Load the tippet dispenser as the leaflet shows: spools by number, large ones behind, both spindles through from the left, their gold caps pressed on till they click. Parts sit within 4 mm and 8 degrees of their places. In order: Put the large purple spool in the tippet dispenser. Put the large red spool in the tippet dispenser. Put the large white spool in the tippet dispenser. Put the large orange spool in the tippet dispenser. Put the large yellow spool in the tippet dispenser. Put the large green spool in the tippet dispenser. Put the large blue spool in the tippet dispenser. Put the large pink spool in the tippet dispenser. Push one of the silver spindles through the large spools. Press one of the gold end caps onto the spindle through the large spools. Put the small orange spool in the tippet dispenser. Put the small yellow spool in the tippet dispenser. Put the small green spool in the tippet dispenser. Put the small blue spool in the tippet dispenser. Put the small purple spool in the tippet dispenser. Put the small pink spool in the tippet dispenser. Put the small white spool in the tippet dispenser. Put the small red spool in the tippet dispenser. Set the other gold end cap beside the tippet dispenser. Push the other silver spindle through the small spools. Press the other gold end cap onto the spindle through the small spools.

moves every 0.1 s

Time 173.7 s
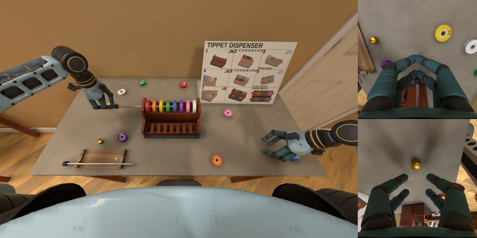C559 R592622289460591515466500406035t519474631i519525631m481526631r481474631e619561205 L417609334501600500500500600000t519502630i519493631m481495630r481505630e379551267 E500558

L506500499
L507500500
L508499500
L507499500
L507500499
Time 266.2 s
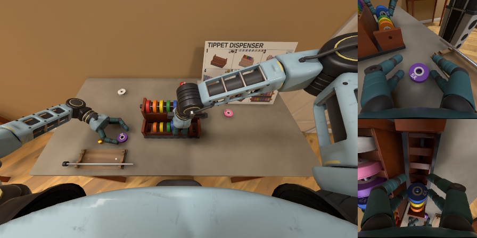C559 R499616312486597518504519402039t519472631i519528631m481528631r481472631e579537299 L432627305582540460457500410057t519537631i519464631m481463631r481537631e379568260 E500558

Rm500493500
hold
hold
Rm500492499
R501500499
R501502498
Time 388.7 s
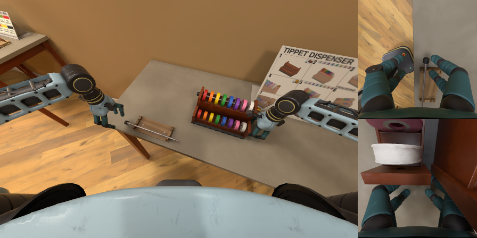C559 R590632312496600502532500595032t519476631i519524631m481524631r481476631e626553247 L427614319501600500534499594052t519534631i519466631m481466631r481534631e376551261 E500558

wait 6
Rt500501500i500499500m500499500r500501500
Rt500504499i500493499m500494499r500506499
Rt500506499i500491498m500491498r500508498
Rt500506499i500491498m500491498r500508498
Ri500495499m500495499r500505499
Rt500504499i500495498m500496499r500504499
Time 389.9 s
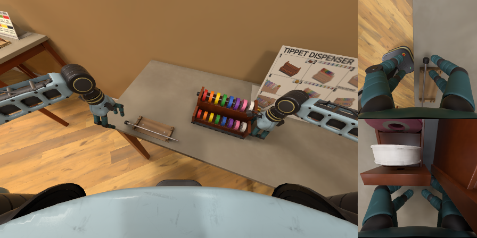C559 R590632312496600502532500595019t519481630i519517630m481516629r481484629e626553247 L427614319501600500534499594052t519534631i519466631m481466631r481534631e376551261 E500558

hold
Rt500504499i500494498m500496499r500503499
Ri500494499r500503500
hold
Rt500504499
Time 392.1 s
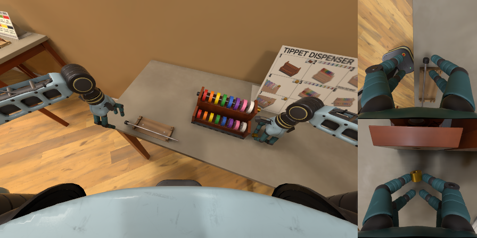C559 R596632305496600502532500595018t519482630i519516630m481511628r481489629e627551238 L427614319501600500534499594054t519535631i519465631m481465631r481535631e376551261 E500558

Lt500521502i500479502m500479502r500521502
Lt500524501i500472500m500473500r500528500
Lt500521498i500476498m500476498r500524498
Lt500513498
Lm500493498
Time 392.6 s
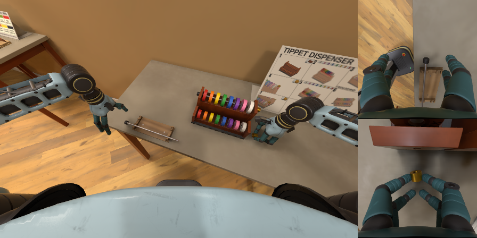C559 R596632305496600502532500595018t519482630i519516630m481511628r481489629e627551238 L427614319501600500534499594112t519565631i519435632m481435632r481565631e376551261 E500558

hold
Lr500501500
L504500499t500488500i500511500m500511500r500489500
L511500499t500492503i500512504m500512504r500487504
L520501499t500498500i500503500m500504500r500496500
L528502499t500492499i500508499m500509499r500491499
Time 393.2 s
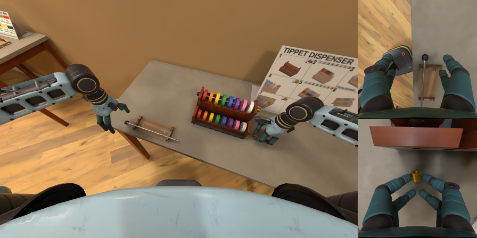C559 R596632305496600502532500595018t519482630i519516630m481511628r481489629e627551238 L431614319501600500534499594101t519559633i519442633m481443633r481557633e377551263 E500558

L534503498t500493498i500506498m500506498
L538504497t500492499i500507499m500508499r500492499
L539506496t500490499i500509499m500510499r500490499
L538509495t500489500i500510500m500511500r500489500
L534513494t500489500i500510500m500511500r500489500
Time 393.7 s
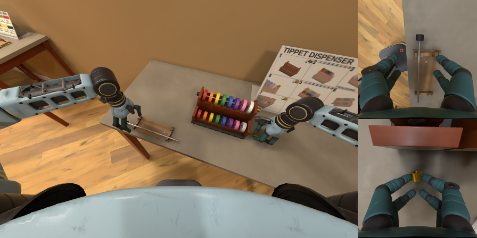C559 R596632305496600502532500595018t519482630i519516630m481511628r481489629e627551238 L446617318500600500534500594071t519543631i519455632m481457631r481542631e383552273 E500558

L529516494t500488500i500511500m500512500r500488500
L523516495t500488500i500510500m500512500r500488500
L517515495t500488500i500511500m500512500r500488500e510503512
L510510496t500489500i500512500m500512500r500488500
L505505497t500494500i500512500m500505500r500495500
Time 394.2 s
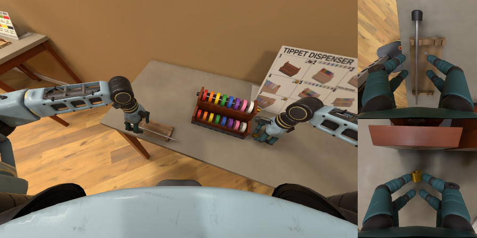C559 R596632305496600502532500595018t519482630i519516630m481511628r481489629e627551238 L455623316501600500534500594038t519525631i519471632m481474631r481526631e388555280 E500558

Ri500492497r500501500 Lt500496500i500506500m500506500r500495500
Lt500496499i500505499m500505499r500495499
Lt500492498i500510497m500512497r500488497
Lt500499500i500502500m500501500r500499500
hold
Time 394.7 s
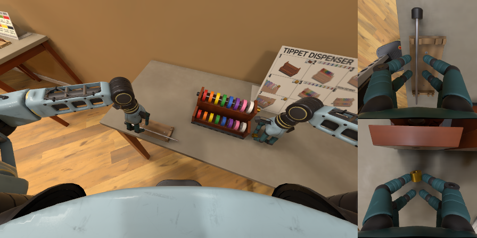C559 R596632305496600502532500595018t519482630i519516630m481511628r481490629e627551238 L455623316501600500534499594023t519519631i519480631m481481630r481519630e388555280 E500558

Lt500504501
L499500499i500499500
L500502499t500501500
L500505499
L500508499
L499511499
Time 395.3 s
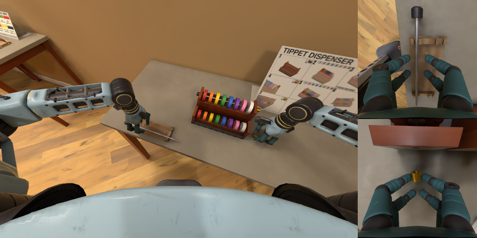C559 R596632305496600502532500595018t519482630i519516630m481511628r481490629e627551238 L455625316501600500534499594028t519522631i519478631m481478631r481522631e388555280 E500558

L500512499
L500512499
L500510499
L499507499
L499504499
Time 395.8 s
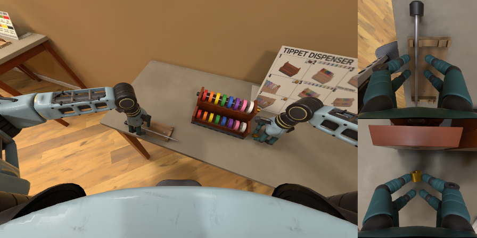C559 R596632305496600502532500595018t519482630i519516630m481511628r481490629e627551238 L455629316501600500534499594028t519522631i519478631m481478631r481522631e389557280 E500558

hold
hold
hold
Lt500495500i500505500m500505500r500495500
hold
Lt500495500i500505500m500505500r500495500
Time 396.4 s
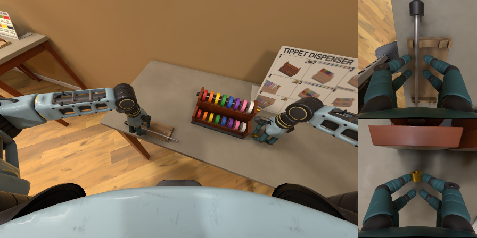C559 R596632305496600502532500595018t519482630i519516630m481511628r481490629e627551238 L455630316501600500534499594021t519519631i519481631m481481631r481519631e389557280 E500558

Lt500495500i500505500m500505500r500495500
Lt500495500i500505500m500505500r500495500
Lt500495500i500505500m500505500r500495500
Lt500495500i500505500m500505500r500495500
Lt500495500i500505500m500505500r500495500
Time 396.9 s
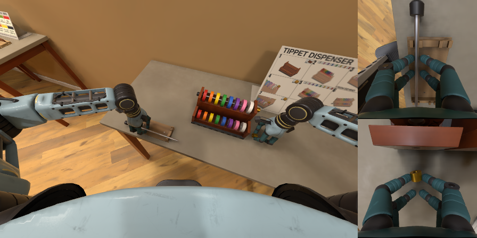C559 R596632305496600502532500595018t519482630i519516630m481511628r481490629e627551238 L455630316501600500534499594008t519511631i519487631m481487631r481512631e389557280 E500558

Lt500495500i500500499m500501500r500495500
R500499499 Lt500499500i500499500r500495500
Lt500495497i500509496m500510496r500492496
Lt500485492i500527487m500527486r500478487
Lt500476485i500539474m500539473r500466475
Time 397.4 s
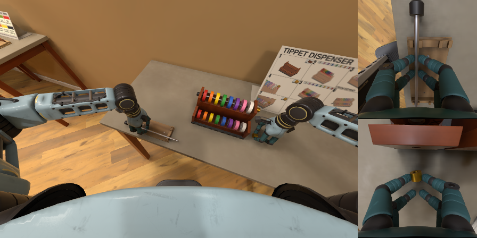C559 R596632305495600502532500595018t519482630i519516630m481511628r481490629e627551238 L455630316501600500534499594002t519508630i519489631m481489631r481507631e389557280 E500558

Lt500474483i500540470m500540469r500463471
Li500534473m500534472r500467473
Lt500478485m500532474r500469474
Lt500478486
hold
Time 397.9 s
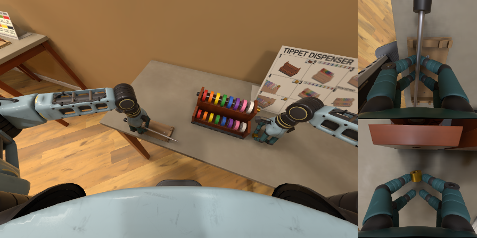C559 R596632305495600502532500595018t519482630i519516630m481511628r481490629e627551238 L455630316501600500534499594000t519504628i519495629m481496629r481502628e389557280 E500558

Lr500469475
hold
hold
Lt500503503i500498502m500497502r500504503
Lt500507503i500494502m500494502r500508503
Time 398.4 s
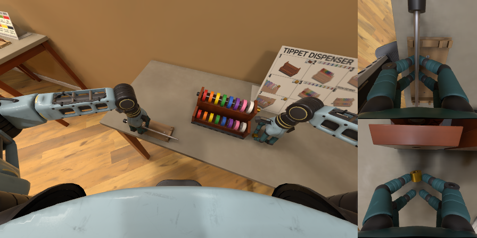C559 R596632305496600502532500595018t519482630i519516630m481511628r481490629e627551238 L455630316501600500534499594000t519503629i519495629m481496629r481503628e389557280 E500558

Li500495502
Lt500504501m500497501
hold
Lt500502500i500498500m500498500r500502500
Lt500502500i500498500
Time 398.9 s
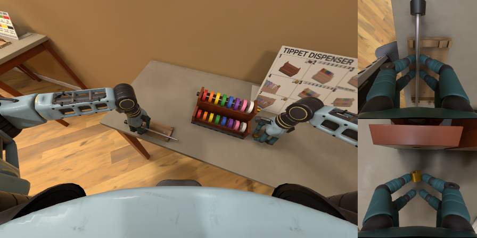C559 R596632305496600502532500595018t519482630i519516630m481511628r481490629e627551238 L455630316501600500534499594003t519510631i519490631m481490631r481510631e389557280 E500558

hold
hold
hold
hold
Lt500502500i500498500m500498500r500502500
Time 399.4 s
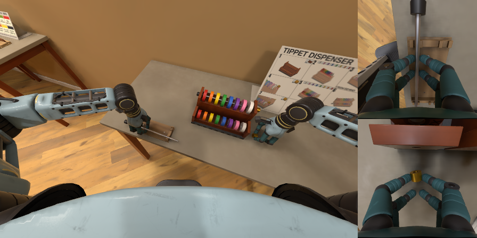C559 R596632305496600502532500595018t519482630i519516630m481511628r481490629e627551238 L455630316501600500534499594006t519511631i519489631m481489631r481511631e389557280 E500558

hold
hold
hold
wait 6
L499499499
L499498498
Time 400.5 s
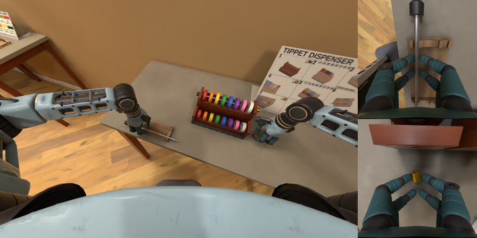C559 R596632305496600502532500595018t519482630i519516630m481511628r481490629e627551238 L455630316501600500534499594010t519513631i519487631m481487631r481513631e389557280 E500558

hold
hold
hold
Lt500495500i500505500m500505500r500495500
hold
Lt500495500i500505500m500505500r500495500
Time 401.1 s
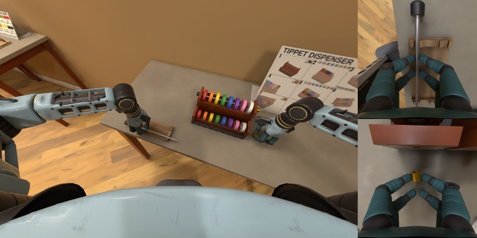C559 R596632305496600502532500595018t519482630i519516630m481511628r481490629e627551238 L455629315501600500534499594005t519510631i519489632m481489631r481511631e389557280 E500558

Lt500499499i500502499m500502499r500498499
Lt500496498i500507497m500507497r500494497
Lt500492496i500512494m500512494r500489494
Lr500489495
Li500512495
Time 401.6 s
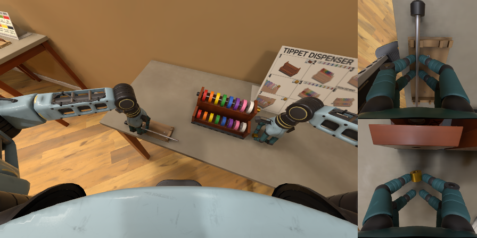C559 R596632305496600502532500595018t519482630i519516630m481511628r481490629e627551238 L455629315501600500534499594003t519509631i519490631m481490631r481509631e389557280 E500558

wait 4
Lt500489495i500517492m500517492r500484492
Lt500486493i500521489m500521489r500480489
Li500522488r500479489
hold
hold
L500497499
L500493499
L501489499
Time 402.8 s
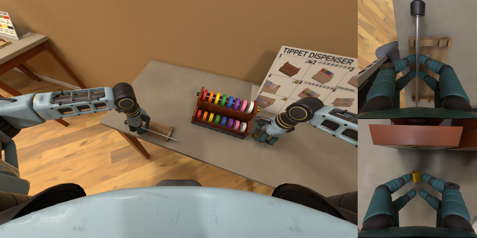C559 R596632305496600502532500595018t519482630i519516630m481511628r481490629e627551238 L455628315501600500534499594002t519509630i519491631m481490631r481509630e389557280 E500558

L501486498
L502484500
L502483501
L502486502
L502490503
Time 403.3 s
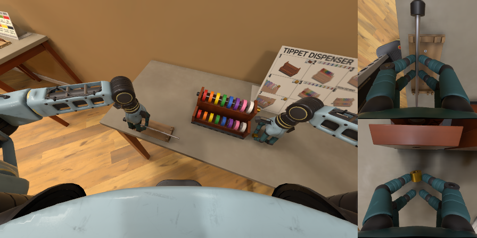C559 R596632305496600502532500595018t519482630i519516630m481511628r481490629e627551238 L456622316501600500534499594002t519509630i519491631m481490631r481509630e389555280 E500558

L501494502
hold
hold
hold
L502499505
L505498513
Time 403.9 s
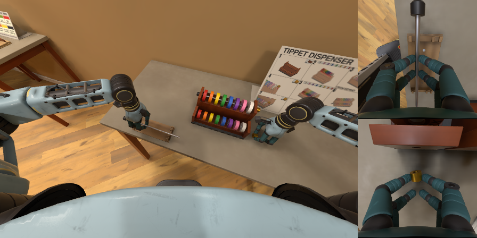C559 R596632305496600502532500595018t519482630i519516630m481511628r481490629e627551238 L457621317501600500534499594002t519509630i519491631m481490631r481509630e389555281 E500558

L509497522m500522488
L511497528
L512497532
L513498534500500499500
L514498535
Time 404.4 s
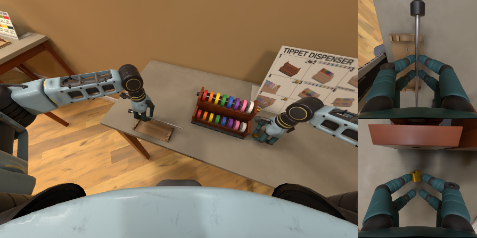C559 R596632305496600502532500595018t519482630i519516630m481511628r481490629e627551237 L461620328501600499535500594002t519509630i519491631m481490631r481509630e397555288 E500558

L514499535
L515500535e527499518
L515502535
L514502532
L513502528
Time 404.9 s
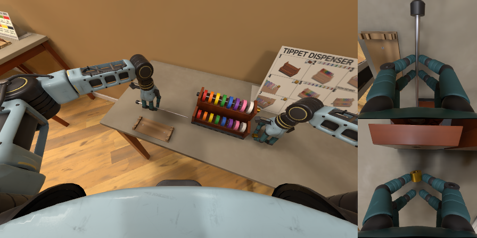C559 R596632305496600502532500595018t519482630i519516630m481511628r481490629e627551237 L467621343501600499535501594002t519509630i519491631m481490631r481509630e408556295 E500558

L511501522
L509501516
L505501509
hold
hold
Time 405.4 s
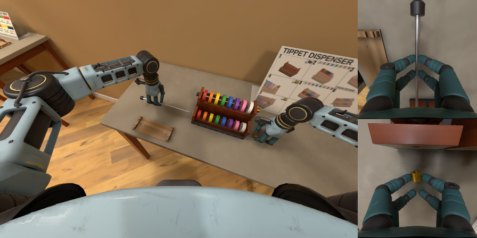C559 R596632305495600502532500595018t519482630i519516630m481511628r481490629e627551237 L471622350501600499535500594002t519509630i519491631m481490631r481509630e415557298 E500558

hold
L501500500501499500500
L503500500
L505501501
L505501501501500500500
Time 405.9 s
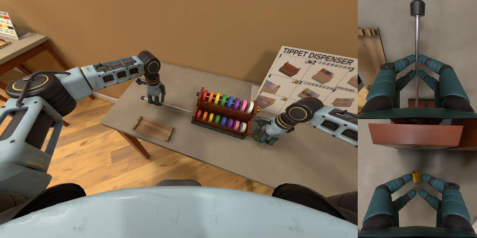C559 R596632305495600502532500595018t519482630i519516630m481511628r481490629e627551237 L472622351501600500534499594002t519509630i519491631m481490631r481509630e415557299 E500558

hold
L501500500
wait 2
L500499497
L500499495499500500500
L500499495
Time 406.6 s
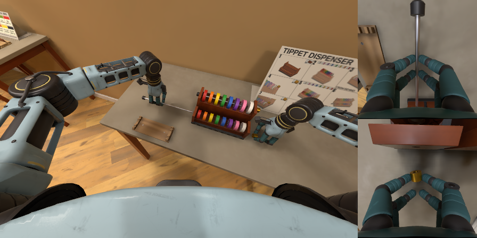C559 R596632305495600502532500595018t519482630i519516630m481511628r481490629e627551237 L473622350501600501534499594002t519509630i519491631m481490631r481509630e416557299 E500558

hold
hold
hold
L500500499
L502499498
L504499497
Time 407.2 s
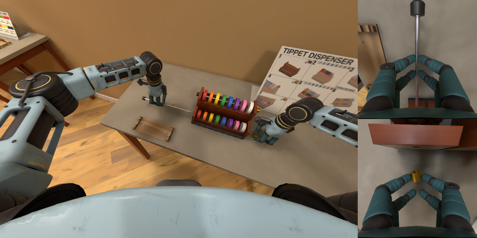C559 R596632305495600502532500595018t519482630i519516630m481511628r481490629e627551237 L474622350501600500534500594002t519509630i519491631m481490631r481509630e416557299 E500558

L506499497
L506499497
L507499497
L506499496
L507499496
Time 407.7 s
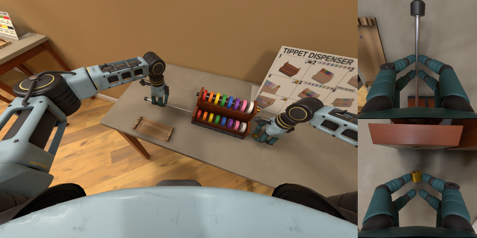C559 R596632305495600502532500595018t519482630i519516630m481511628r481490629e627551237 L477622349501600500534500594002t519509630i519491631m481490631r481509630e418557300 E500558

L506499496
L507499496t500488495i500522488r500480490
L507499496
L507500496
L506500497
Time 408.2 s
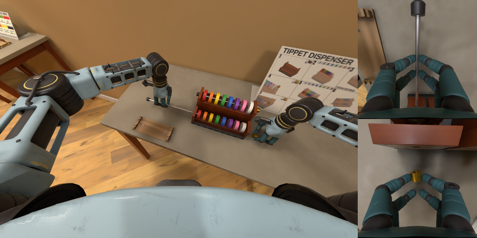C559 R596632305495600502532500595018t519482630i519516630m481511628r481490629e627551237 L480622348501600500534500594002t519509631i519491631m481491631r481509631e420557300 E500558

L506500497
L506499497
L506499496
L506500496
L506500496
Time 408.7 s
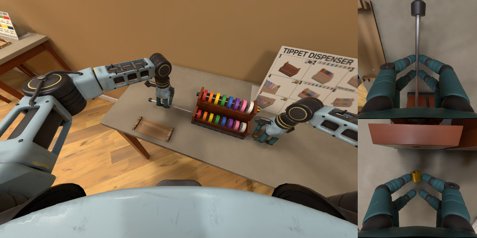C559 R596632305495600502532500595018t519482630i519516630m481511628r481490629e627551237 L483622347501600500534500594002t519509631i519491631m481491631r481509631e421558301 E500558

L506500496
L506500496
L506500496e505497502
L506499496
L506499497500501500500
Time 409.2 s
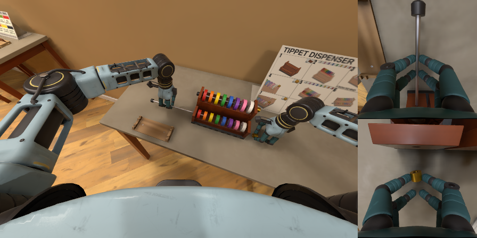C559 R596632305495600502532500595018t519482630i519516630m481511628r481490629e627551237 L486622346501600500534500594002t519509631i519491631m481491630r481509631e423556301 E500558

L506498497
L506499497
L506500497
L506500496
L506499496
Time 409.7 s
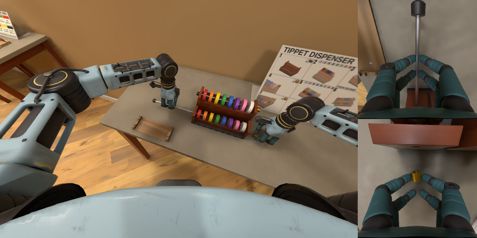C559 R596631305495600502532500595018t519482630i519516630m481511628r481490629e627551237 L489622345501600500535500594002t519509631i519491631m481491630r481509631e425556302 E500558

L505499496
hold
hold
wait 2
L500499499
L502499498
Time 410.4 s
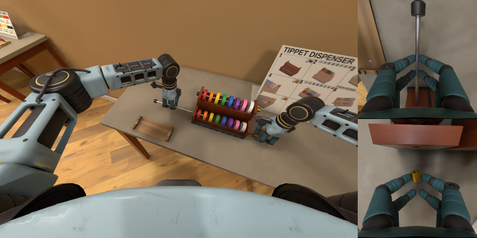C559 R596631305495600502532500595018t519482630i519516630m481511628r481490629e627551237 L490622344501600500535500594002t519509631i519491631m481491630r481509631e426556302 E500558

L505499497
L506499496
L506499496
L505499496
L505499497
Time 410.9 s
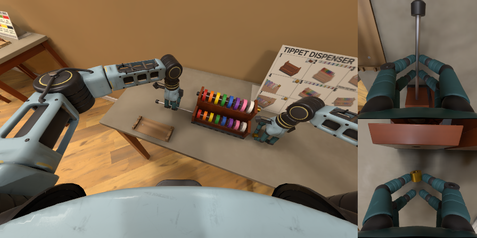C559 R596631305495600502532500595018t519482630i519516630m481511628r481490629e627551237 L493622343501600500535500594002t519509631i519491631m481491630r481509631e428556302 E500558

L506499497
L506499497
L506499496
L506499496
L506499496
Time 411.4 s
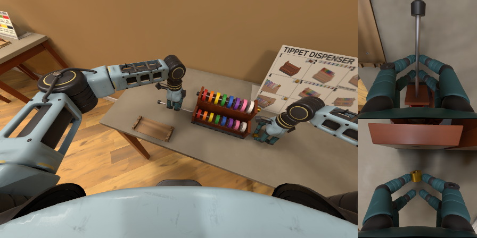C559 R596631305495600502532500595018t519482630i519516630m481511628r481490629e627551237 L496621342501600500535500594002t519509631i519491631m481491630r481509631e430557303 E500558

L506499496
L506499496
L506499496
L506499496
L506499497
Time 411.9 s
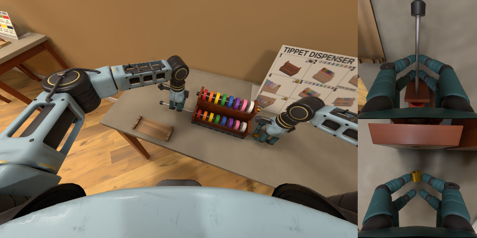C559 R596631305495600502532500595018t519482630i519516630m481511628r481490629e627551237 L499621341501600500535500594002t519509631i519491631m481491630r481509631e432557303 E500558

L506500497
L506500497
L506500497t500487494m500521489r500479489
L506499497
L506499496
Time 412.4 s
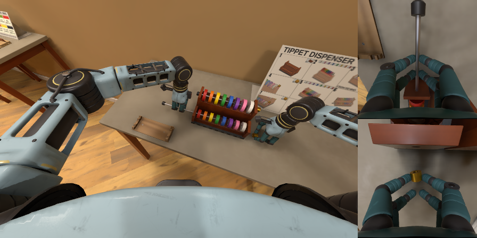C559 R596631305495600502532500595018t519482630i519516630m481511628r481490629e627551237 L502622340501600500535500594002t519509631i519491631m481491630r481509631e434557303 E500558

L506499496
L505500496
L505500496
L505499496
L506499496
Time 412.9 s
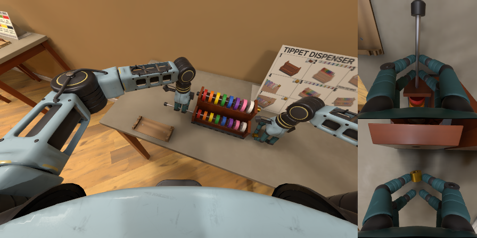C559 R596631305495600502532500595018t519482630i519516630m481511628r481490629e627551237 L504622339501600500535500594002t519509631i519491631m481491630r481509631e436557303 E500558

L506499496
L506499497
L506499497
L506499497
L505499496
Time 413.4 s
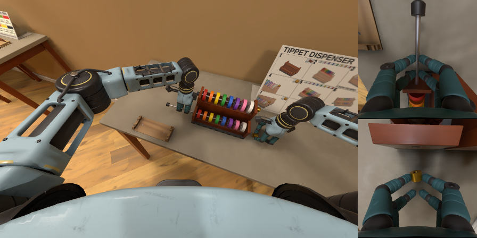C559 R596631305495600502532500595018t519482630i519516630m481511628r481490629e627551237 L507621338501600500535500594002t519509631i519491631m481491630r481509631e438557303 E500558

L505499496
L505499496
L504499497
hold
hold
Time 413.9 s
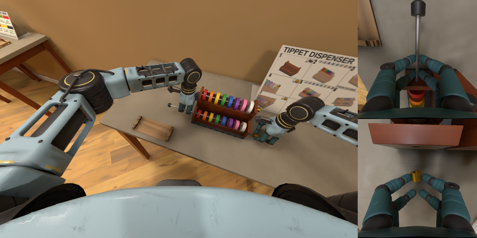C559 R596631305495600502532500595018t519482630i519516630m481511628r481490629e626551237 L509621337501600500535500594002t519509631i519491631m481491630r481509631e440558303 E500558

hold
Lt500489495i500518491m500518491r500482491
Lt500495498i500508497m500508497r500492497
Lt500501500i500499500m500499500r500501500
Lt500503500i500497500m500497500r500503500
Lt500505500i500496500m500496500r500504500
Lt500514500i500486500m500486500r500514500
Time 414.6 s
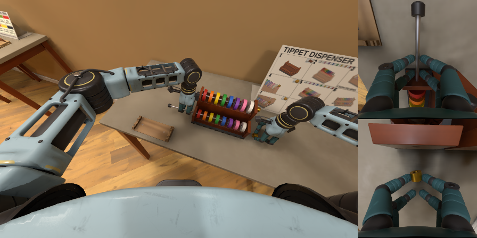C559 R596631305495600502532500595018t519482630i519516630m481511628r481490629e626551237 L509621337501600500535500594010t519514631i519487631m481487631r481513631e440558303 E500558

Lt500515500i500485500m500485500r500515500
Lt500510500m500489500
Lt500504500r500506500
Li500498500m500498500
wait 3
L492500501
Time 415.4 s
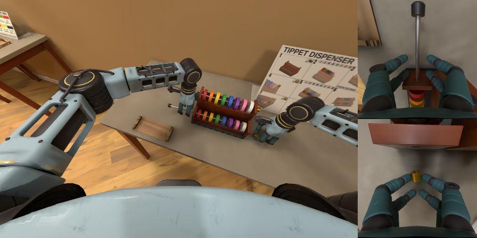C559 R596631305495600502532500595018t519482630i519516630m481511628r481490629e626551237 L509621337501600500535500594037t519526631i519473631m481474631r481526631e440558303 E500558

L483500505e489497500
L471500510
L461499513
L454499515
L451499515
